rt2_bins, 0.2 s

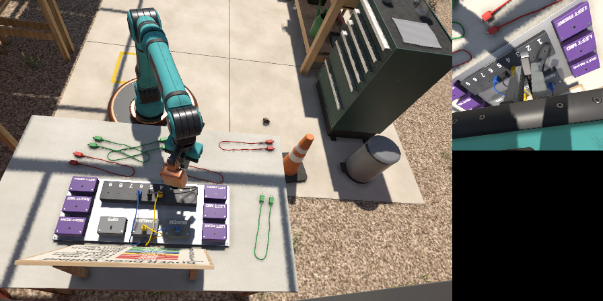R 715 363 1057, 4 0 -100, 16 99 1, 13. Camera 1151 457 1889, -53 4 -85, -15 98 14

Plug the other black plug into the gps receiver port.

0 154 107 153 127 104 175 255
